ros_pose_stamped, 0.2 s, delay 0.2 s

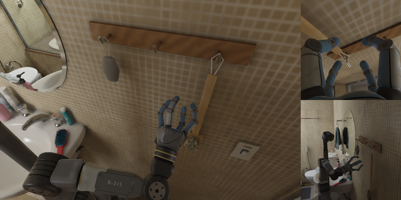R 435 -21 1400, 67 62 41, -49 -5 87, 56, tips 0 -35 123, 34 0 123, 0 35 123, -35 0 123. Camera 214 -292 1781, 29 63 -72, 90 -44 -2
pose: {position: {x: 0.4353, y: -0.0209, z: 1.4004}, orientation: {x: 0.141, y: 0.526, z: 0.710, w: 0.447}}
gripper: {position: 0.0558}
thumb: {thumb_x: 0.0000, thumb_y: -0.0346, thumb_z: 0.1231}
index: {index_x: 0.0343, index_y: 0.0000, index_z: 0.1231}
middle: {middle_x: 0.0000, middle_y: 0.0346, middle_z: 0.1230}
ring: {ring_x: -0.0346, ring_y: 0.0000, ring_z: 0.1229}

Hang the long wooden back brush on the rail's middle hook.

pose: {position: {x: 0.4631, y: -0.0553, z: 1.4076}, orientation: {x: 0.068, y: 0.661, z: 0.543, w: 0.513}}
gripper: {position: 0.0564}
thumb: {thumb_x: 0.0000, thumb_y: -0.0347, thumb_z: 0.1231}
index: {index_x: 0.0344, index_y: 0.0000, index_z: 0.1230}
middle: {middle_x: 0.0000, middle_y: 0.0352, middle_z: 0.1234}
ring: {ring_x: -0.0353, ring_y: 0.0000, ring_z: 0.1233}
